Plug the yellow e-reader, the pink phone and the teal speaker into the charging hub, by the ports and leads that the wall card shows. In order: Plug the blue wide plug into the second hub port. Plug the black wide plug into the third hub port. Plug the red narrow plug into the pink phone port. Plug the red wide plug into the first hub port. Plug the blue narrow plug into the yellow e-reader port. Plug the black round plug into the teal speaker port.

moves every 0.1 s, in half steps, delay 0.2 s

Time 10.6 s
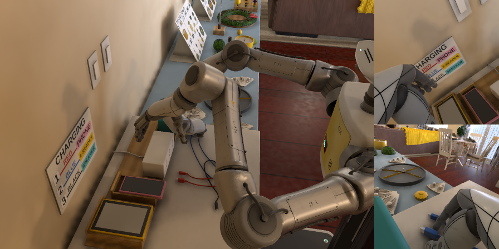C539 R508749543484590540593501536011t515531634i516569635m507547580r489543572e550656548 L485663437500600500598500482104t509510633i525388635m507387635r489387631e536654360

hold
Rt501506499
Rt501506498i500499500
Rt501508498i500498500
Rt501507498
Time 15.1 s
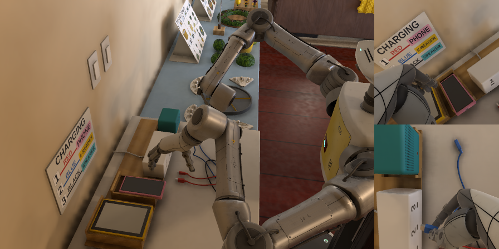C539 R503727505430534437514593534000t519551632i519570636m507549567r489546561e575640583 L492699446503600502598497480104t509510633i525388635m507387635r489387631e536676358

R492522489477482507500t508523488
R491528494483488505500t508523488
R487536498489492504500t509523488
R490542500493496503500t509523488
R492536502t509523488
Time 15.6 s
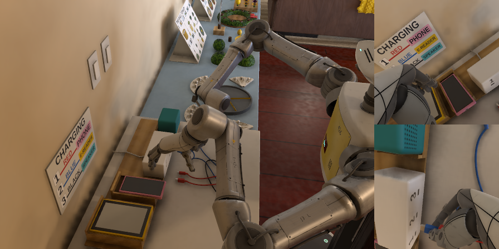C539 R501732500439516422504599516000t519551632i519570636m507549567r489546561e577654589 L492699446503600502598497480104t509510633i525388635m507387635r489387631e536676358

Rt509523488
Rt509523488
Rt509523488
Rt510524488
Rt510524488i502474490
R502500498t510524487
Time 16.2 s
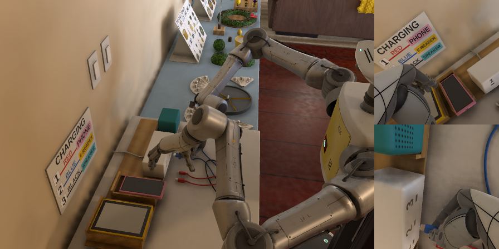C539 R499738501440513421503599514000t519551632i519570636m507549567r489546561e578663591 L492699446503600502598497480104t509510633i525388635m507387635r489387631e536676358

R501498496t510524487 L504498499
R501498496t510523487
Rt510523487
Rt511523487
Rt511523487
R502498500t511523487
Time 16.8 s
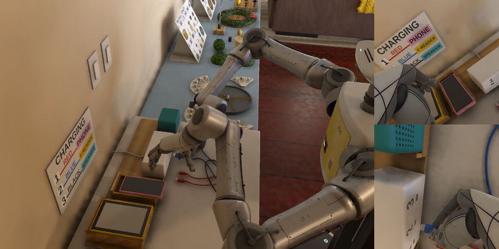C539 R499738500440513421503599514000t519551632i519570636m507549567r489546561e577663590 L492699446503600502598497480104t509510633i525388635m507387635r489387631e536676358

R496500503498498492500t511523487
R493500503499496486500t511523487
R491500506497494482500t511523487
R489496504497492484500t511523487
R491498504496494489500t512523487
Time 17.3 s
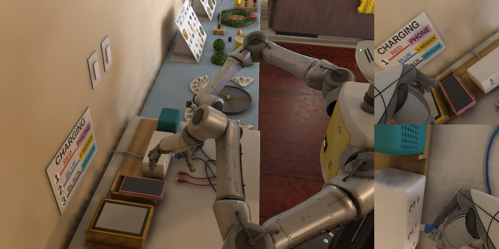C539 R497738501442517420509599514000t519551632i519570636m507549567r489546561e578667591 L492699446503600502598497480104t509510633i525388635m507387635r489387631e536676358

R492496502t512523487
R494498501t512523487i502473489
R494498501t512523487
R494500501t512523488
R494498501t512523488i501472489
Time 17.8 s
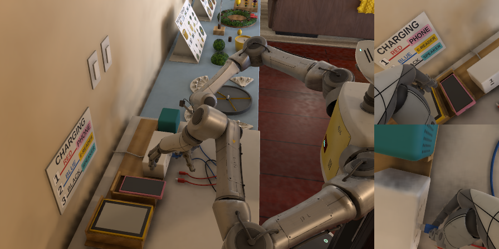C539 R495738502446519418516598512000t519552632i520570636m507549567r489546561e579673592 L492699446503600502598497480104t509510633i525388635m507387635r489387631e536676358

R494498501t512522488
Rt512523487i502473489
Rt513523488i504475491
Rt513523488i504475491
R498500498t513527484i505471488
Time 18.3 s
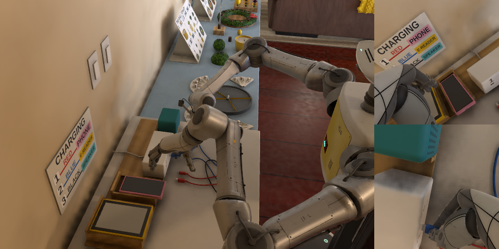C539 R494738502446519418516598512000t519551632i516570636m507549567r489546561e578674591 L492699446503600502598497480104t509510633i525388635m507387635r489387631e536676358

R496500499503502504500t513529482i506468486
R491500498503504506500t513530482
R487500498t513530482
R484500501t512529482
R480500502500502500500t512529482
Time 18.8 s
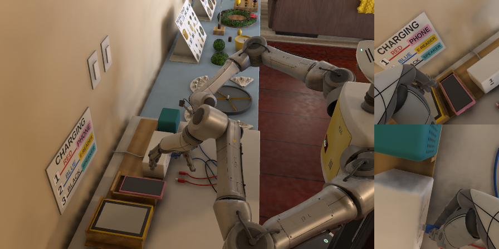C539 R494738502444518419514598513000t519552632i516570636m507549567r489546561e578673591 L492699446503600502598497480104t509510633i525388635m507387635r489387631e536676358

R478502500t503527485i507464484
Rt503527485
Rt503527485
Rt503528485
R490498500t503528484
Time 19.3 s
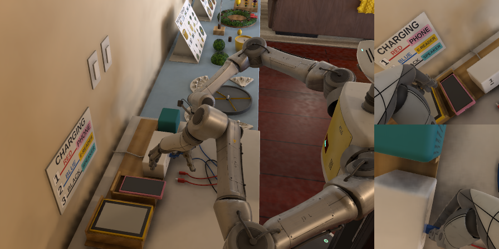C539 R492738502444519419514598513000t519551632i516569635m507549567r489546561e577674590 L492699446503600502598497480104t509510633i525388635m507387635r489387631e536677358

Rt503528484
R494498499t503528484
R498498500t503528485
R502498500t503528484
R504498499t503528484
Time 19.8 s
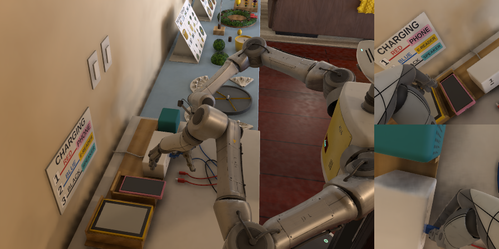C539 R492738502444519419514598513000t519551632i516569635m507549567r489546561e577674590 L492699446503600502598497480104t509510633i525388635m507387635r489387631e536677358

Rt503528484
Rt503528484
Rt503528484
Rt503528484
Rt502522489i504473489
Rt501508497i502490497
Rt500499500i501500500
Ri500501500
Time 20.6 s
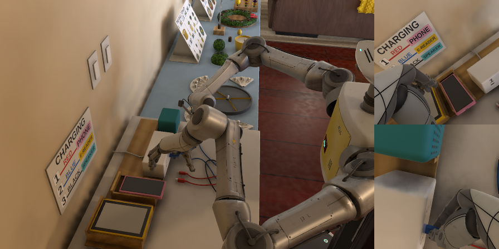C539 R492738502444518419514598513000t519550632i516570636m507549567r489546561e577673591 L492699446503600502598497480104t509510633i525388635m507387635r489387631e536676358

Rt500499500
Ri500500499
Rt499498500i500502500
Rt498489501i500506500m500498503r500499503
Rt496479501i500508500m500499506r500498506
Rt497483501i500505500m500499506r500497507
Ri500501500m500500507r500498507
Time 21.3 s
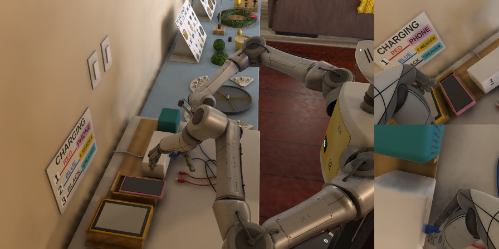C539 R492738502444518419514598513004t517542633i516576636m507548569r489546562e577673591 L492699446503600502598497480104t509510633i525388635m507387635r489387631e536676358

Ri500497500m499500506
Rm499500505r500500503
Ri500497500
R504496499i500497500m500500502
R510494508i500497500
R518492517
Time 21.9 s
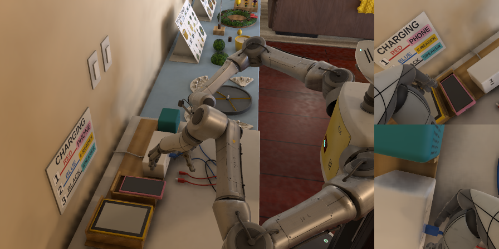C539 R492738502444519419514598513018t515528634i516577636m506547579r489543571e577673591 L492699446503600502598497480104t509510633i525388635m507387635r489387631e536676358

R530490527
R539486535
R551480541
R558476546
R560470545e558476536
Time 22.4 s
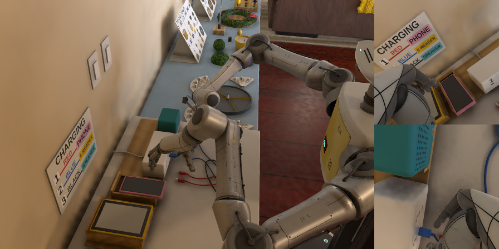C539 R497736507444519420514598513017t515528634i517574636m507547580r489543571e583671595 L492699446503600502598497480104t509510633i525388635m507387635r489387631e536676358

R557466542
R551462533
R543464524
R527476511
R511490502
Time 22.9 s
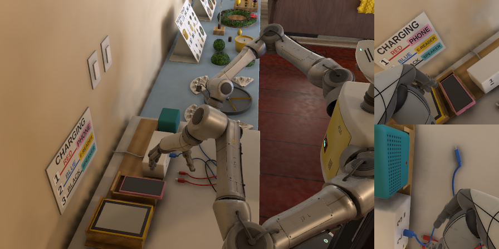C539 R511729518443519420514598513017t515528634i517574636m507547580r489543571e598664605 L492699446503600502598497480104t509510633i525388635m507387635r489387631e536676358

hold
hold
R502494500503494504500i500497500
R502488498508488509500t500499500i500498499
R499484496511484512500t501509498i501490497m500500499r500500499
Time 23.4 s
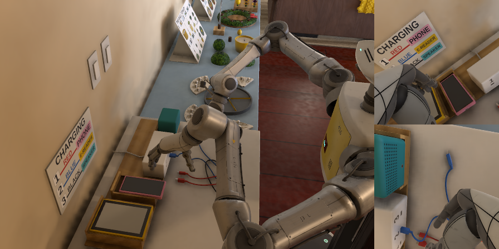C539 R515726519444519419514598513017t515528634i517574636m507547580r489543571e602662606 L492699446503600502598497480104t509510633i525388635m507387635r489387631e536676358

R501484494513482516500t500500501i499498500m500500501r500500501
R504486489516478517500t500500501i500501501
R505484483518474519500t500510498i501491498m500500499r500500499
R507486474520472520500t500501500i499500500m500500501r500500499
R508488470521472522500m500500501r500501500
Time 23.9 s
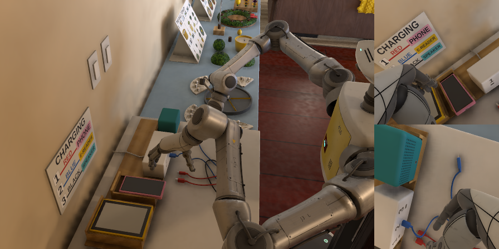C539 R515723518454521414500597523013t515530634i517570635m507547580r489543572e602661606 L492699446503600502598497480104t509510633i525388635m507387635r489387631e536676358

R512490465519472523500m500500501r500500501
R513492463518472521500i500502501
R516492458518472521500
R518494456521472522500e470482481
R519496449521470522500e462480475
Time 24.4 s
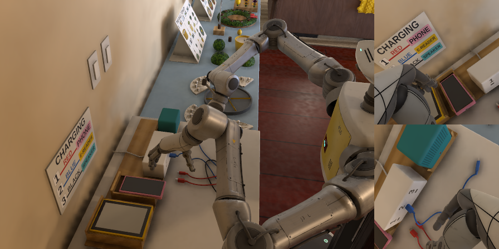C539 R518721511471529409475590537011t515531634i516570635m507547581r489544571e598659604 L492699446503600502598497480104t509510633i525388635m507387635r489387631e536676358

R518500448520472520500
R520502445520472520500
R523504442520472520500
R523504440520472520500
R523504440518472521500
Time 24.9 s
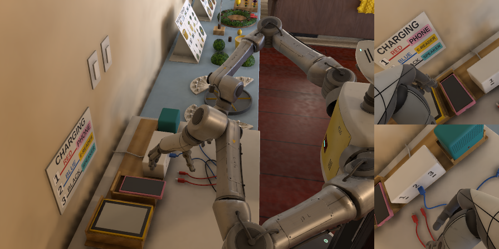C539 R523722498488541410449575542011t515531634i517570636m507547581r489543571e590654599 L492699446503600502598497480104t509510633i525388635m507387635r489387631e536676358

R523504440519472523500
R523506442521472522500
R524506444521472522500
R524508446520472520500
R524510446518472521500
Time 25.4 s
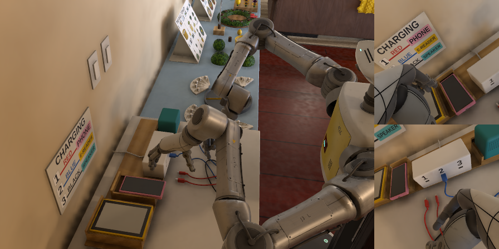C539 R529724484500555417426556537011t515531634i517570636m507547581r489543571e579652590 L492699446503600502598497480104t509510633i525388635m507387635r489387631e536676358

R522512445518472521500e453496448
R520514447521472522500
R521512451521472522500
R520512455519472523500 L502498500
R518514458518472521500
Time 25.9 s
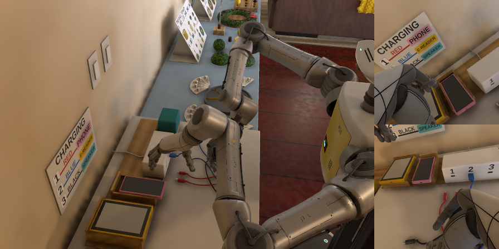C539 R534728471508570429409535524011t515531634i517570636m507547581r489543571e567651578 L492699446503600502598497480104t509510633i525388635m507387635r489387631e536676358

R517516460518472521500
R513516465518474521500
R511518473518476521500
R508518480516478519500
R507516484513480516500
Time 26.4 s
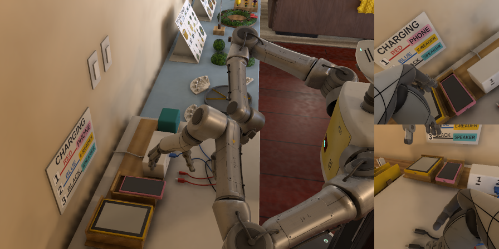C539 R538733461510582444401515504011t515531634i517570636m507547581r489543571e559651565 L492699446503600502598497480104t509510633i525388635m507387635r489387631e536676358

R506514489512482512500e488494472
R507518493510488510500e489502476
R507520495505492507500e491510485
R506514499
hold
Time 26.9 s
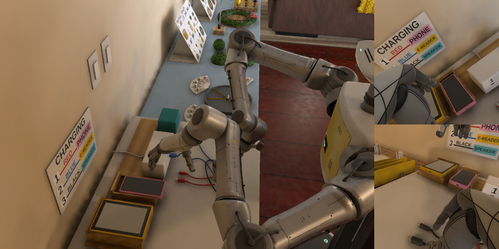C539 R539738457507590456401502488011t515531634i517570636m507547581r489543571e555651557 L492699445503600502598497480104t509510633i525388635m507387635r489387631e536676358

hold
hold
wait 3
R503500504
hold
hold
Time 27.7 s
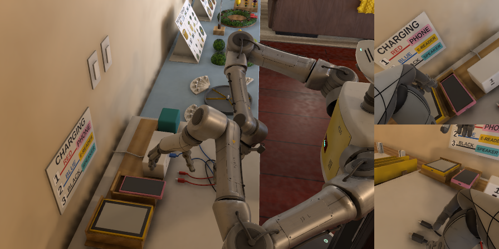C539 R540740457507590457401501487011t515531634i517570636m507547581r489543571e554652557 L492699445503600502598497480104t509510633i525388635m507387635r489387631e536676358

hold
R504504487
R505512475500502500500
R508520470500504500500
R507524474500504502500
R506526480500504502500
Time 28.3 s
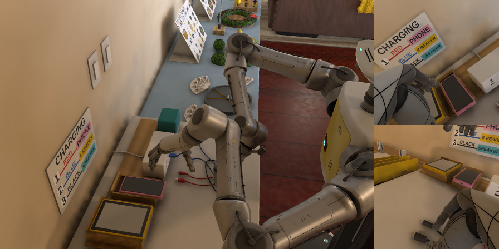C539 R540742455507590457401501488011t515531634i517570636m507547581r489543571e553654555 L492699446503600502598497480104t509510633i525388635m507387635r489387631e536676358

R506526487
R505522493
R502516498
hold
R502504502
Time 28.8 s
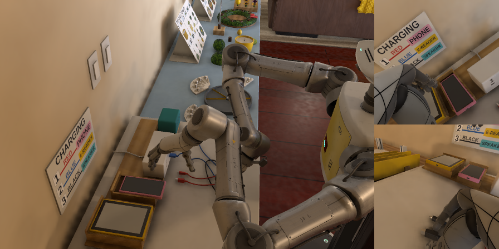C539 R541748450505590457401501490011t515531634i517570636m507547581r489543571e550662549 L492699445503600502598497480104t509510633i525388635m507387635r489387631e536676358

hold
hold
Rt501508500
Rt503519498
hold
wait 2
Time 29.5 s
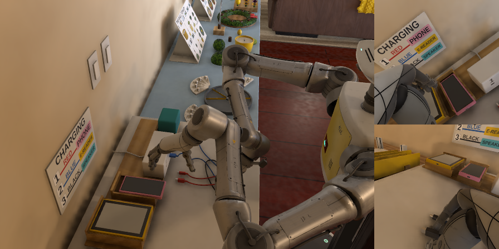C539 R541749450506590457401501490006t516537634i517570636m507547581r489543571e550663549 L492699445503600502598497480104t509510633i525388635m507387635r489387631e536676358

Rt501506499i499502500
Rt501508498
Rt502509498
Rt502509498
Rt501509498
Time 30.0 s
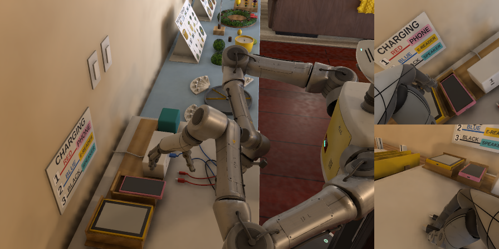C539 R541749450505590457401501490000t518548633i516570635m507547581r489543571e550663549 L492699445503600502598497480104t509510633i525388635m507387635r489387631e536676358

Rt501509498i500499500
R500502502t501509497
Rt501506498
Rt501508496i502486496m500500498r500500498
Rt502518492i504476492m500500496r500500497
